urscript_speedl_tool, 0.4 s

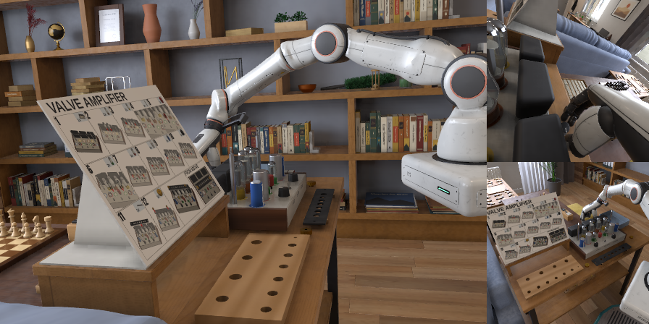R -136 374 1414, 11 99 -6, -81 5 -58, 25, tips 22 43 176, 34 90 178, 9 89 178, -14 57 94, -31 55 85. Base. Camera 1178, -1 20 98, 100 6 0

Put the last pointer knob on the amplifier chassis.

speedl(in_tool([0.000, 0.000, 0.000, 0.00, 0.00, 0.00]), a=5)
rq_move(246)
set_thumb([-0.001, -0.001, 0.000])
set_index([-0.002, -0.005, 0.001])
set_middle([0.000, -0.021, 0.000])
set_ring([0.000, 0.000, 0.000])
set_little([0.000, 0.000, 0.000])
set_base([0.000, 0.000, 0.000])
